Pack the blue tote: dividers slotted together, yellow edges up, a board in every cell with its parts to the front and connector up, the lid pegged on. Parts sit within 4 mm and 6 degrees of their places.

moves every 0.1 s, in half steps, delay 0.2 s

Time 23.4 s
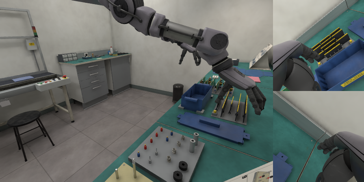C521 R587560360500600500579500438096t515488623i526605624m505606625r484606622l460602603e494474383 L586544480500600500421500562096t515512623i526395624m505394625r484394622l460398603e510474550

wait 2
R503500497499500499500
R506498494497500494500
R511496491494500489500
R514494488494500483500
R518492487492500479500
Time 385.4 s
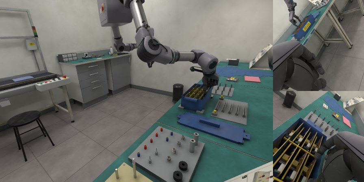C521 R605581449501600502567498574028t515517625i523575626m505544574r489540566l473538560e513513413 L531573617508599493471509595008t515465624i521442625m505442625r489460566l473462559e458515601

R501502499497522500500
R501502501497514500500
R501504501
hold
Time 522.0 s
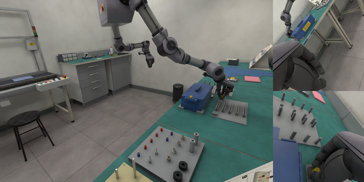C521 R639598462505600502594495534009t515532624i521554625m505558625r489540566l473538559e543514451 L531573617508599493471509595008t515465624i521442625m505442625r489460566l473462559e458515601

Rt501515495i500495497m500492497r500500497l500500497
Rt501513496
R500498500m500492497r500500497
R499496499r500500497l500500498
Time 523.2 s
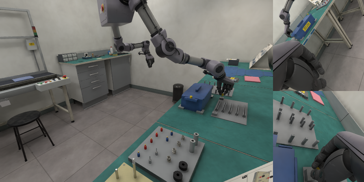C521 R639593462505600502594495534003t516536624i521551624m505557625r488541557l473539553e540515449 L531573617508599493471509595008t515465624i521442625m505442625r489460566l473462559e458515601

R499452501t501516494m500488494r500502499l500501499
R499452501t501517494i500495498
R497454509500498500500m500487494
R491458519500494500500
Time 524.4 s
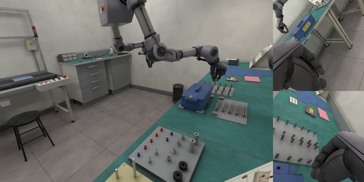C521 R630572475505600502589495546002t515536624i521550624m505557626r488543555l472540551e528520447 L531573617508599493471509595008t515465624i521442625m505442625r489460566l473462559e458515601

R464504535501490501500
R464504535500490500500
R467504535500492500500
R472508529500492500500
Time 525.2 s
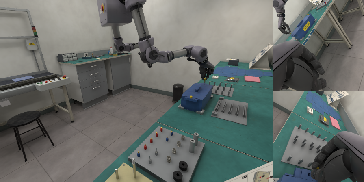C521 R618574487505600503583495556002t516536624i521550624m505557626r488543555l472540551e518524453 L531573617508599493471509595008t515465624i521442625m505442625r489460566l473462559e458515601

hold
hold
Rt500517493i500497499
hold
hold
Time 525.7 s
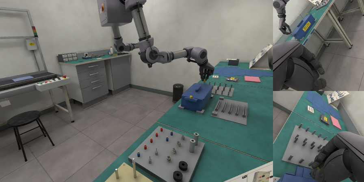C521 R618575487505600503583495556002t516536624i521550624m505556625r488543555l472540551e518524453 L531573617508599493471509595008t515465624i521442625m505442625r489460566l473462559e458515601

R500502500
hold
R500504500499500499500
R500506500498500496500
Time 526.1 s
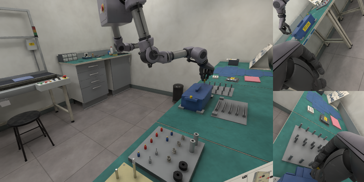C521 R618575487505600503583495556002t516536623i521551624m505557625r488543555l472540551e518524453 L531573617508599493471509595008t515465624i521442625m505442625r489460566l473462559e458515601

R500508500498500496500
R499508501
R499506501499500499500t499516494m500485492
R499506501
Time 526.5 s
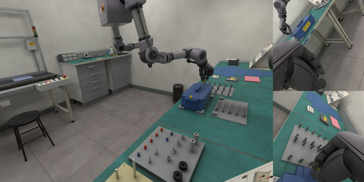C521 R618576487507600502583493556002t516536623i521551624m505557625r488543555l472540551e517524454 L531573617508599493471509595008t515465624i521442625m505442625r489460566l473462559e458515601

R500506500
hold
R500504500
R500506500
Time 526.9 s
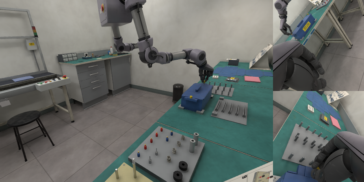C521 R618578487507600501582493556002t515536623i521551624m505556625r488543555l472540551e517524454 L531573617508599493471509595008t515465624i521442625m505442625r489460566l473462559e458515601

R500508500
R500508500
R500508500i500498499m500485491
R500508500
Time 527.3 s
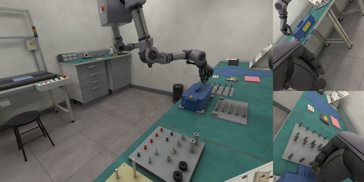C521 R618578487507600501582493556002t515536623i521550624m505556625r488543555l472540551e517524454 L531573617508599493471509595008t515465624i521442625m505442625r489460566l473462559e458515601

hold
hold
hold
hold
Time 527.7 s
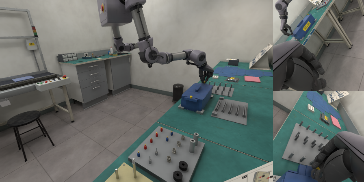C521 R618579487507600501582493556002t515536623i521550624m505556625r488543555l472540551e517524455 L531573617508599493471509595008t515465624i521442625m505442625r489460566l473462559e458515601

R500506500
R499508499
R499508499
R499510499t499517494i500499500
R499512499
R499512499
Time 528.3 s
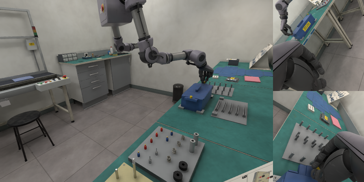C521 R618579487507600501583493556002t515536623i521550624m505556625r488543555l472540551e517524455 L531573617508599493471509595008t515465624i521442625m505442625r489460566l473462559e458515601

R499514499
R497514497
R497514497
hold
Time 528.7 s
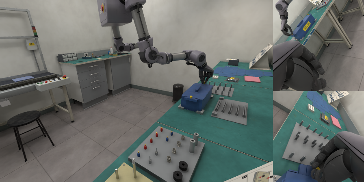C521 R618580487507600501583493556002t515536623i521551624m505556624r488543555l472540551e517524455 L531573617508599493471509595008t515465624i521442625m505442625r489460566l473462559e458515601

R497512497
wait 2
R497514497
hold
R497516497
R499518499
Rt502518493i499493497m500490496
hold
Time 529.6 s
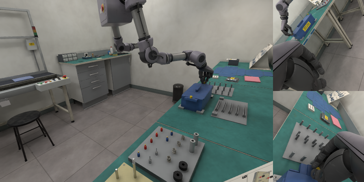C521 R618580487508600501583493556002t515536623i521551624m505556624r488543555l472540551e517524455 L531573617508599493471509595008t515465624i521442625m505442625r489460566l473462559e458515601

hold
R497514500t502527489i499489495m500486493
R497510500t503532485i499487493m500483491
R497508500t504532484i499487493
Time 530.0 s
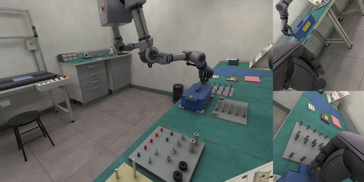C521 R618581487507600501583493556002t516536623i521550624m505556625r488543555l472540551e517524455 L531573617508599493471509595008t515465624i521442625m505442625r489460566l473462559e458515601

R500504500i499488494m500482490
R500502500i499490495m500481490
Rt502524489i499492496m500485493
R500500500t500508498i500497499m500495498
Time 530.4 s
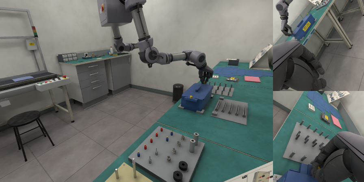C521 R618581487507600501582493556000t516538623i521548623m505557625r488543555l472540551e517524455 L531573617508599493471509595008t515465624i521442625m505442625r489460566l473462559e458515601

Rt500499500i500501500m500500499
Rm500500499
Rt500499500i500501500m500500499
Ri500501500m500500499
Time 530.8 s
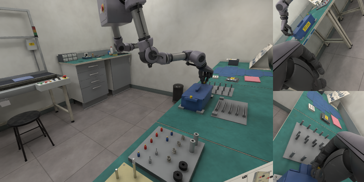C521 R618580487507600501583493556002t516536623i521549623m505559625r488543555l472540551e517524455 L531573617508599493471509595008t515465624i521442625m505442625r489460566l473462559e458515601

Rt500497500i500504500m500502500
Rt500492500i501513501m500506500r500499503l500499502
Rt500486500i502519501m500511500r500497506l500499504
Rt499484501i502520502r500497506l500499505
R500502500t499486501i501511501m500505500r500498507l500499505
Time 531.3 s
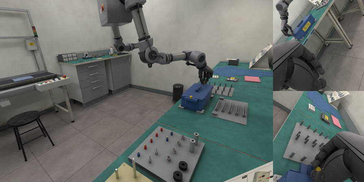C521 R618580487507600501582493556013t516532623i521556623m505563625r488543557l472540552e517524455 L531573617508599493471509595008t515465624i521442625m505442625r489460566l473462559e458515601

Rt499490501i500503501l500499504
Rt499493500l500499503
Rr500500502l500499502
Rt499496500
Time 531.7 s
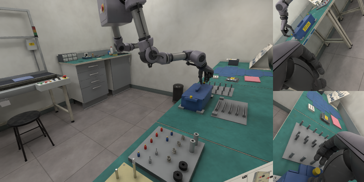C521 R618580487507600501582493556036t515519624i523571625m505570625r489540565l473538558e517524455 L531573617508599493471509595008t515465624i521442625m505442625r489460566l473462559e458515601

Rt500498501
Rt500499501
Rt500500501
Rt500501501
Rt500502501
hold
Rt500503500
R499502499
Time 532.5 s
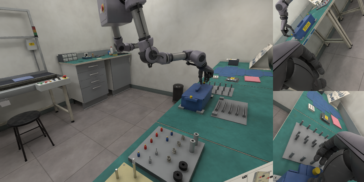C521 R618580487507600501583494556036t515519625i523570625m505570625r489540566l473537559e517524455 L531573617508599493471509595008t515465624i521442625m505442625r489460566l473462559e458515601

R499496499t500504500
R500484500
R500474500
R500470500t500502499
R497470497
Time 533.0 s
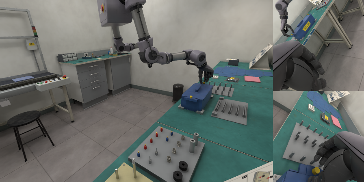C521 R618579487507600501582493556033t515522625i523570625m505570625r489540566l473537559e517524455 L531573617508599493471509595008t515465624i521442625m505442625r489460566l473462559e458515601

R491460495
R483450492500500503500t500498500i500502500m500502500
R477444492t500494500i501506500m500505500
R473440494500500503500t500491500i501509500m500509500
